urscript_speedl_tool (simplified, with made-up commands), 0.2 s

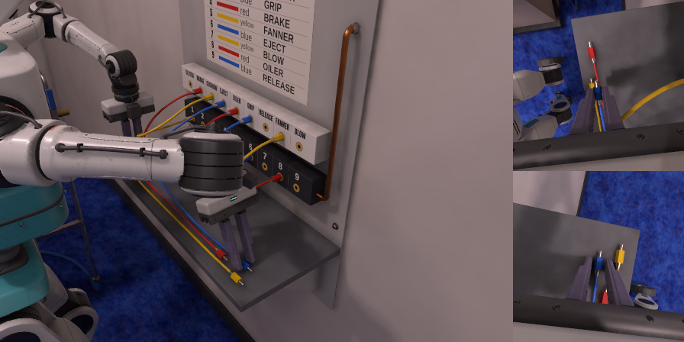R -23 669 701, 23 93 -27, -76 0 -65, 25. L -339 602 1066, 0 100 -1, 79 0 61, 14. Camera 687, 0 53 85, 100 -1 0

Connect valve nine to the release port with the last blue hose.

right: speedl(in_tool([0.000, 0.000, 0.000, 0.00, 0.00, 0.00]), a=5)
right: rq_move(255)
left: speedl(in_tool([0.000, 0.000, 0.000, 0.00, 0.00, 0.00]), a=5)
left: rq_move(255)
